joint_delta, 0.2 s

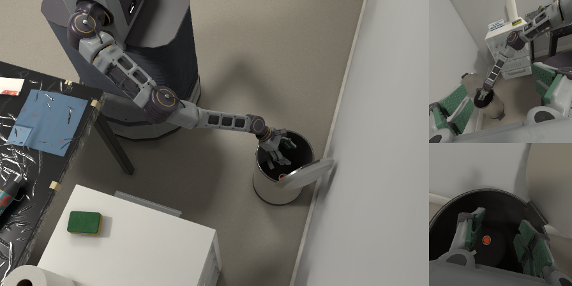R joints 68 26 -109 52 -143 27 74, 809 -255 377, 69 -4 -72, -3 -100 3, 66. L joints 29 34 -4 137 -85 83 -18, 407 76 895, 17 -90 -41, -99 -15 -8, 112. Torso joints 28. Camera 810 -1000 2119, -16 37 -92, 95 32 -4

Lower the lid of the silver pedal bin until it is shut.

R550548492602503560486500 L498500500501499500499500
